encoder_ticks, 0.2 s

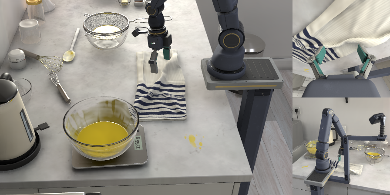R joints 10 16 -15 139 8 34 0, 328 -93 53, -11 6 -99, -52 -86 1, 90. Camera 441 1156 879, -4 -79 -62, -100 4 0
2164,2225,1882,3628,2134,2430,2049,90

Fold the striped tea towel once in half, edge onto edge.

2225,2185,1827,3641,2105,2395,2017,52
